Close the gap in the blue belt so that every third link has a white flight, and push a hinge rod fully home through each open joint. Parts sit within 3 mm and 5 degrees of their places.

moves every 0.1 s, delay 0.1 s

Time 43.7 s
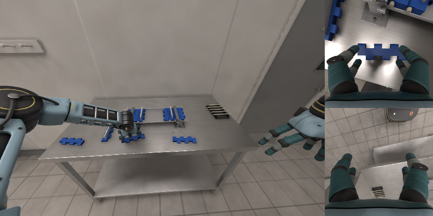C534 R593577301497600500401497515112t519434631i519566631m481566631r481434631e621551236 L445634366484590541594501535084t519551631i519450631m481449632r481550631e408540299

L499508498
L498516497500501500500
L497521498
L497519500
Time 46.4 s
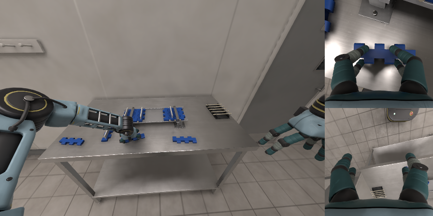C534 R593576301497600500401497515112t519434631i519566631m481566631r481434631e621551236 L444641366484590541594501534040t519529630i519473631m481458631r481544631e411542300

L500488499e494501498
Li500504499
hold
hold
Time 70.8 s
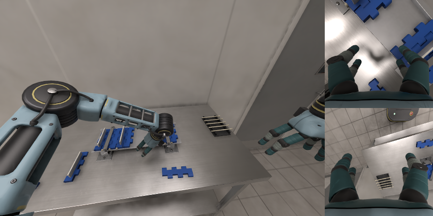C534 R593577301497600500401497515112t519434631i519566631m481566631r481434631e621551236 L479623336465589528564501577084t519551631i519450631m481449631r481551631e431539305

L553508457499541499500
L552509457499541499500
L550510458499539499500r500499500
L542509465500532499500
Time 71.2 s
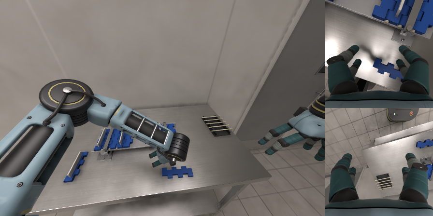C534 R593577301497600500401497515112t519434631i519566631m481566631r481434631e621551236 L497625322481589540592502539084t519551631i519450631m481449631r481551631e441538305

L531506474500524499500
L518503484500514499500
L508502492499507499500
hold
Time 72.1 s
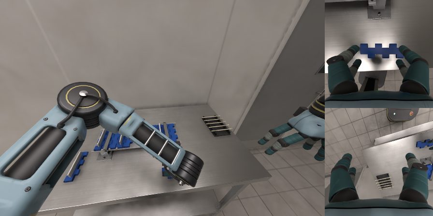C534 R593577301497600500401497515112t519434631i519566631m481566631r481434631e621551236 L510628312496590544600501506084t519551631i519450631m481449631r481551631e448540305

L498526500
L497533500e512516502
L498531502501500500500
L498525504
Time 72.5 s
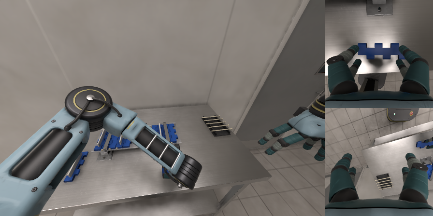C534 R593577301497600500401497515112t519434631i519566631m481566631r481434631e621551236 L510633313496590544600501506084t519551631i519450631m481449631r481551631e450544305

L498519506
L498511505
L498505503
hold
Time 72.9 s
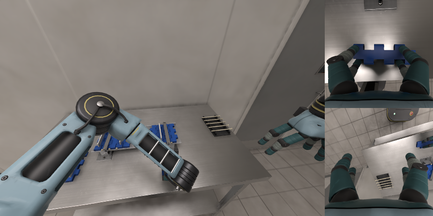C534 R593577301497600500401497515112t519434631i519566631m481566631r481434631e621551236 L510642315496590544600502507084t519551631i519450631m481449631r481551631e452547306

hold
hold
hold
hold
L498502500t500489500i500513500m500512500r500488500
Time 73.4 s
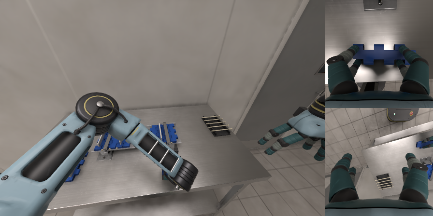C534 R593577301497600500401497515112t519434631i519566631m481566631r481434631e621551237 L510642315496590544600501506084t519551631i519450631m481449631r481551631e452547306

hold
Lt500489500i500512500m500512500r500488500
Lt500489500i500512500m500513500r500487500
L499501500t500488500i500512500m500513500r500487500
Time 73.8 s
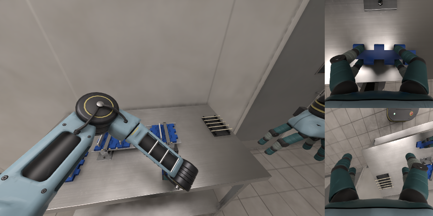C534 R593577301497600500401497515112t519434631i519566631m481566631r481434631e621551236 L510642315496590544600501507060t519539631i519462631m481456631r481545631e452547306

L499500500t500488499i500511500m500501500r500499500
L499494500t500500499i500503499m500507500r500493500
L499487499t500498499i500508498m500515500r500485500
L499482499t500493498i500515496m500525498r500475498
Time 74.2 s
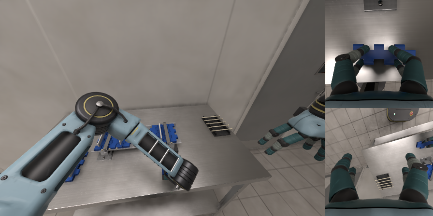C534 R593577301497600500401497515112t519434631i519566631m481566631r481434631e621551236 L510641315496590544600501507041t519529631i519472631m481457631r481543631e452547306

L499483499t500490497i500516495m500527496r500473496
L498488499t500493498m500526496r500474496
Li500505498
Li500501500
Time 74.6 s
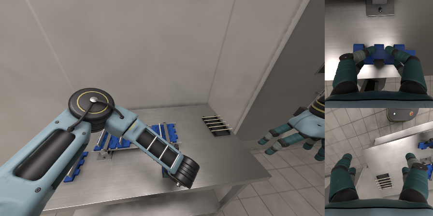C534 R593576301497600500401497515112t519434631i519566631m481566631r481434631e621551236 L510637315496590544600501506016t519520628i519487626m481458631r481542631e450544305

hold
hold
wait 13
L497488501500498500500
L494476504500496500500
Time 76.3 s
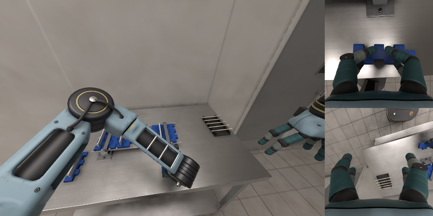C534 R593577301497600500401497515112t519434631i519566631m481566631r481434631e621551236 L510636315496590544600502507016t519520628i519488626m481458631r481542631e450544305

L487463510500489500500
L480457516500482500500
L473454523500476500500
L468456528500473500500
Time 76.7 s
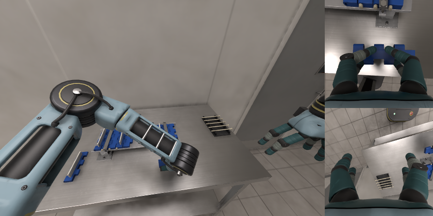C534 R593577301497600500401497515112t519434631i519566631m481566631r481434631e621551236 L505624319490590543598501520016t519520628i519488626m481458631r481542631e445539305

L465464531500468500500
L463474533500464500500
L461483536500460500500
L459490538500457500500e493502501
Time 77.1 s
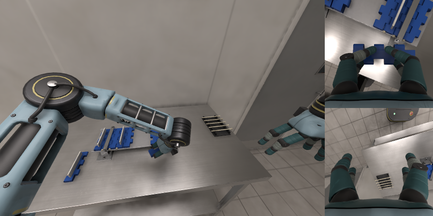C534 R593577301497600500401497515112t519434631i519566631m481566631r481434631e621551236 L494613329476590536584501554016t519520628i519488626m481459631r481542631e437534303

L457496540501456501500
L457499540501456501500
L457501538501457501500
L458502538501459500500
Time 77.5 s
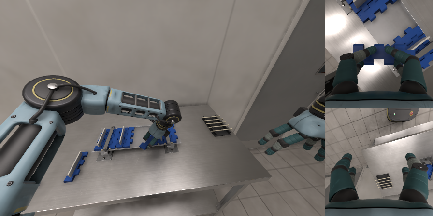C534 R593577301497600500401497515112t519434631i519566631m481566631r481434631e621551236 L480612342461590519547501588016t519520628i519488626m481459631r481542631e434536304

L457505538501461500500
L458508538501463500500
L464514530501470501500
L473521522501478501500
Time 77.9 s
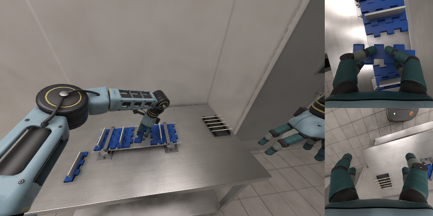C534 R593577300497600500401497515112t519434631i519566631m481566631r481434631e621551236 L466614354456590500503502600016t519520628i519488626m481459631r481542631e434542306

L483527513501487501500
L490531507
L495531502
L498528499
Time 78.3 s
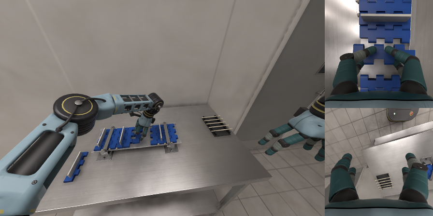C534 R593577300497600500401497515112t519434631i519566631m481566631r481434631e621551235 L461623359456590493487502599016t519520628i519488626m481459631r481542631e436549307

L499519499
hold
hold
hold
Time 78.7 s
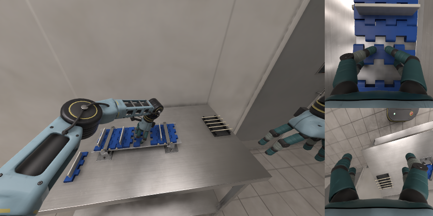C534 R593577300497600500401497515112t519434631i519566631m481566631r481434631e621551235 L461629359456589493488501599016t519520628i519488626m481459631r481542631e437553308

L499499498
hold
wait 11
L498501500
L497502502
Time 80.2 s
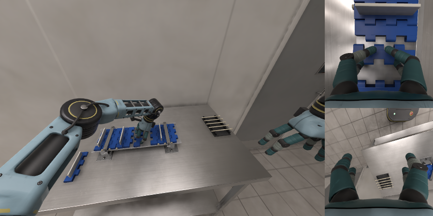C534 R593577300497600500401497515112t519434631i519566631m481566631r481434631e621551236 L461629359456589494488501599016t519520628i519488626m481459631r481542631e437553308

L496503503
L496503503
L495502502
L493501501
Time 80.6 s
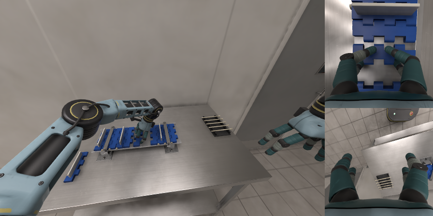C534 R593577300497600500401497515112t519434631i519566631m481566631r481434631e621551236 L460630360456590493488501599016t519520628i519488626m481458631r481541631e437554308

L491501500r500475497
L490501499
L490502499
L490502499
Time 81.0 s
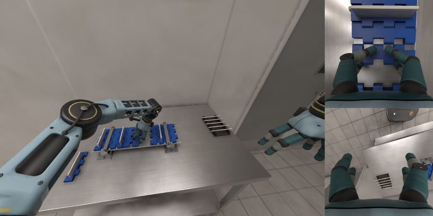C534 R593577301497600500401497515112t519434631i519566631m481566631r481434631e621551236 L458630361456590494488501599016t519520628i519488626m481458631r481541631e436554309

L490501499500500500500
L490501499
hold
hold
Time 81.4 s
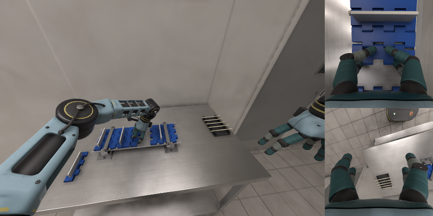C534 R593577301497600500401497515112t519434631i519566631m481566631r481434631e621551236 L456630360456590494488501599016t519520628i519488626m481457631r481540631e433553309

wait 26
L499500499500500500500
hold
hold
hold
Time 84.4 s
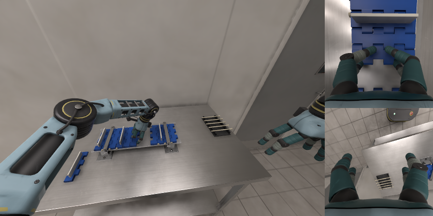C534 R593577301497600500401497515112t519434631i519566631m481566631r481434631e621551236 L455630360456590494488501599016t519520628i519488626m481457631r481540631e433553308

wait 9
Lt500502501i500498501m500525497r500478497
Lt500511503i500487504m500515500r500488500
Lt500524503i500470505m500500501r500503501
Lt500527501i500465503m500493500r500510500
Lt500520500i500473501m500492500r500510500
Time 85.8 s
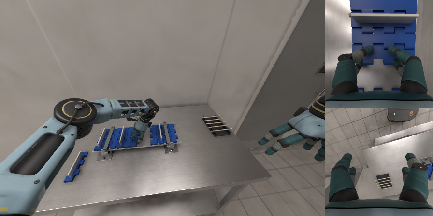C534 R593577301497600500401497515112t519434631i519566631m481566631r481434631e621551236 L455630360456590494488501599038t519531631i519476630m481456631r481541631e433553308

Lm500492499r500510499
Lt500503500r500507499
hold
L500497499m500501500r500499500
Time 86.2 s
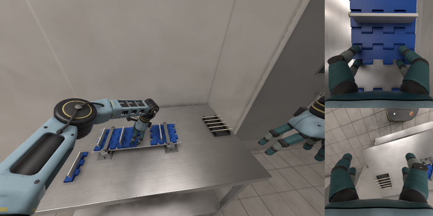C534 R593577300497600500401497515112t519434631i519566631m481566631r481434631e621551236 L455630360456590494488501599084t519550631i519450631m481448631r481552631e433553308

L502491499
L503482500
L502473499
L496468496500502500500r500499500
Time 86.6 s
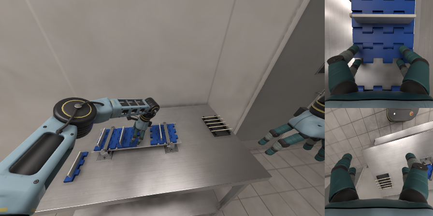C534 R593577300497600500401497515112t519434631i519566631m481566631r481434631e621551236 L456627360456590494488501599085t519550631i519450631m481449631r481552631e434552308

L483469490500506500500
L468474484500510500500
L454481477500513500500
L445487473499515500500
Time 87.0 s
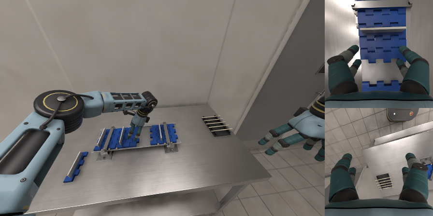C534 R593577300497600500401497515112t519434631i519566631m481566631r481434631e621551235 L452617358456590497494501600085t519550631i519450631m481449631r481551631e426545306

L441492471499520500500e432492470
L441495470499524500500e430501464
L440497470499526500500e428514457
L439499470499525500500e432521450
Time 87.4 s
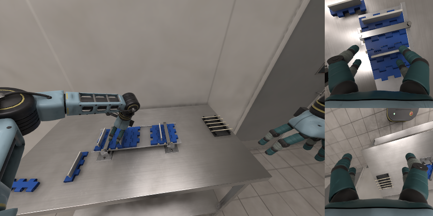C534 R593577300497600500401497515112t519434631i519566631m481566631r481434631e621552236 L434614349457590507516500599085t519550631i519449631m481449631r481551631e404541296

L439500470499524500500e436530443
L438501470499523501500e443535436
L437500470500523501500
L437501469500523501500
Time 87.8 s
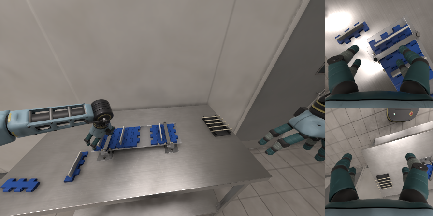C534 R593577301497600500401497515112t519434631i519566631m481566631r481434631e621551236 L416613341460590517541501591085t519550631i519449631m481449631r481551631e381549277

L438501469500523501500
L439501469500522501500e484545419
L438501469500522501500
L437500469500522501500
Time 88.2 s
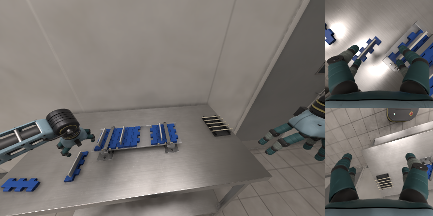C534 R593576301497600500401497515112t519434631i519566631m481566631r481434631e621551236 L396613332467590528564500577085t519550631i519449631m481449631r481551631e370565250

L437499469500523501500
L437499470500523502500e514524444
L438499469500523502500e515519454
L439500470500524501500e514515463
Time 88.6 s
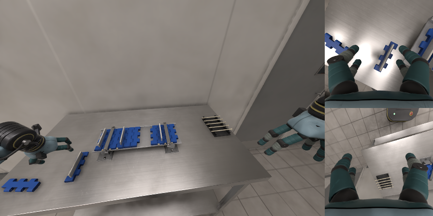C534 R593577301497600500401497515112t519434631i519566631m481566631r481434631e621552236 L375614323475590535582500557085t519550631i519449631m481449631r481551631e372577226

L440501470500527501500e512511473
L441505471500527501500e509507482
R500500499 L442510471500523501500e506505490
L444518472500518501500e504504495
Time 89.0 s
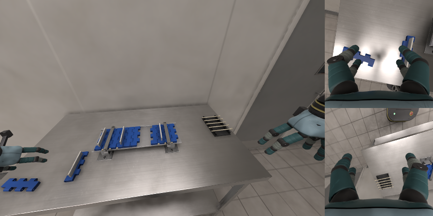C534 R593576301497600500401497515112t519434631i519566631m481566631r481434631e621551237 L352614312488590542596500527085t519550631i519449631m481449631r481551631e377580216

L448528474500515501500e502505500
L455534477500513501500e500505504
L465531483500511501500
L477524488500508501500
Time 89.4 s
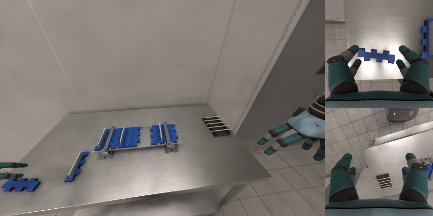C534 R593577301497600500401497515112t519434631i519566631m481566631r481434631e622552237 L335623304497590543600500507085t519550631i519449631m481449631r481551631e378582215

L488513493
hold
hold
hold
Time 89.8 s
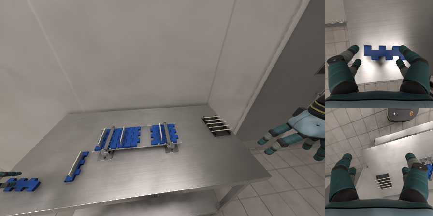C534 R594577301497600500401497515112t519434631i519566631m481566631r481434631e622552237 L329629301500590544600500500085t519550631i519449631m481449631r481551631e377583217

hold
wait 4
L501499500
hold
hold
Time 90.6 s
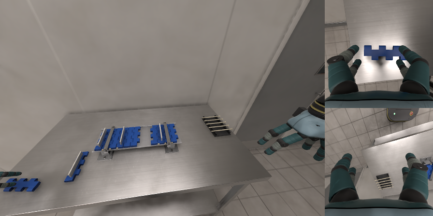C534 R593577301497600500401497515112t519434631i519566631m481566631r481434631e622552237 L329629301499590544600501500085t519550631i519449631m481449631r481551631e377583217

L501499499
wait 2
L504512496
L507525495501501501500
L509532495e507512493
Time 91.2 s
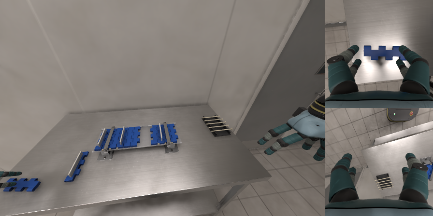C534 R593577301497600500401497515112t519434631i519566631m481566631r481434631e622552237 L329629301499590544600501500085t519550631i519449631m481449631r481551631e377583217

L508530496e506512495
L506524500e503509501
L503519504e501505504
L501512504
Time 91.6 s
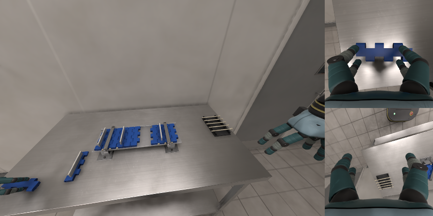C534 R594576301497600500401497515112t519434631i519566631m481566631r481434631e621551237 L331639300499590544600502500085t519550631i519449631m481449631r481551631e379586215

hold
L500501500
hold
hold
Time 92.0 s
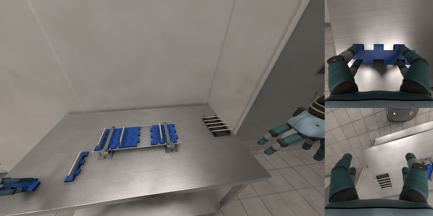C534 R593577301497600500401497515112t519434631i519566631m481566631r481434631e621552237 L332643301499590544600501499085t519550631i519449631m481449631r481551631e379587216

Lr500499501
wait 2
Lt500488500i500512500m500513500r500487500
L500502500r500488500
Lt500488500i500512500m500513500r500488500
L500501500t500488500i500512500m500513500r500488500
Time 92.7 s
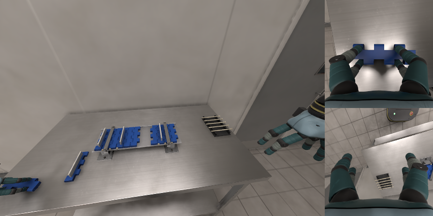C534 R593577301497600500401497515112t519434631i519566631m481566631r481434631e621552237 L331643301499590544600501499065t519540631i519459631m481457631r481545631e379587216

Lt500488500i500512500m500500501r500499500
L499499499t500490500i500512500m500499500
L500493499t500495500i500505500m500499500
L500486499t500499500m500501500
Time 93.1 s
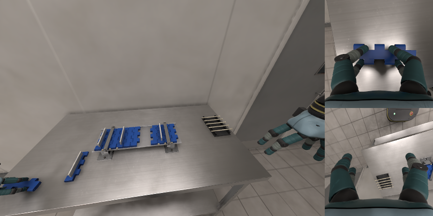C534 R593577301497600500401497515112t519434631i519566631m481566631r481434631e621552237 L332642301499590544600502499039t519527631i519471631m481457631r481545631e379587216

L501482499t500497499i500505499m500508500r500491501
L501482499t500491497i500514496m500517499r500483499
L501488499t500485495i500523492m500525496r500474496
Lt500486496i500522492m500524495r500476495
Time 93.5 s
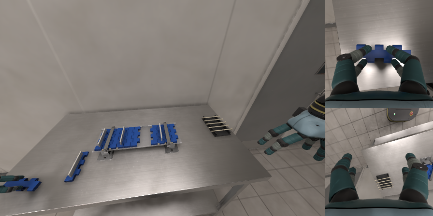C534 R593577301497600500401497515112t519434631i519566631m481566631r481434631e621552237 L332637301499590544600502500024t519521629i519480629m481467631r481535631e379585215

Lt500507503i500491503m500504501r500496501
L500499499r500503503
Lm500493503
hold
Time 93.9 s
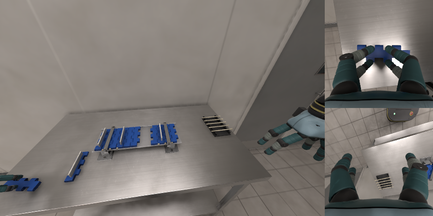C534 R594577301497600500401497515112t519434631i519566631m481566631r481434631e622552237 L332636301499590544600502499026t519523631i519480630m481478630r481524631e379585215

L500494498t500511500i500487500m500488500r500510500e500502500
L500486497t500522500i500477500m500477500r500522500e500500499
L499479495t500524500i500476500m500476500r500524500e500498498
L499477495e499496498
